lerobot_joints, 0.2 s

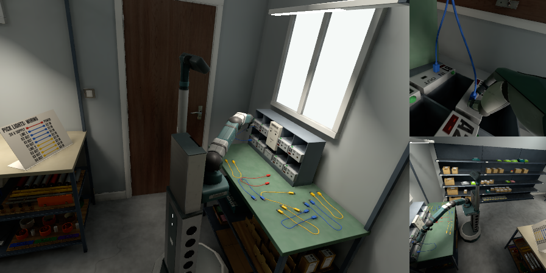R joints -37 61 45 8 -74, 771 497 231, 87 -7 -48, 5 100 -4, 3, tips 18 33 124, 16 57 126, 7 45 63. Torso joints 637. Base. Camera -516 -910 918, 45 79 -41, 89 -45 10
{"j1.pos": -36.7, "j2.pos": 61.0, "j3.pos": 45.4, "j4.pos": 7.9, "j5.pos": -73.8, "grip.pos": 3, "thumb_x.pos": 17.9, "thumb_y.pos": 33.1, "thumb_z.pos": 123.8, "index_x.pos": 16.4, "index_y.pos": 56.7, "index_z.pos": 125.6, "middle_x.pos": 6.8, "middle_y.pos": 45.3, "middle_z.pos": 63.0, "t1.pos": 637.2, "forward.pos": 0.0, "left.pos": 0.0, "turn_left.pos": 0.0}

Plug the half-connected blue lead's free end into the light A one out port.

{"j1.pos": -36.6, "j2.pos": 60.9, "j3.pos": 45.7, "j4.pos": 7.4, "j5.pos": -73.9, "grip.pos": 0, "thumb_x.pos": 19.5, "thumb_y.pos": 70.5, "thumb_z.pos": 104.9, "index_x.pos": 23.6, "index_y.pos": 20.1, "index_z.pos": 103.8, "middle_x.pos": 6.8, "middle_y.pos": 45.3, "middle_z.pos": 63.1, "t1.pos": 637.2, "forward.pos": 0.1, "left.pos": 0.0, "turn_left.pos": 0.0}
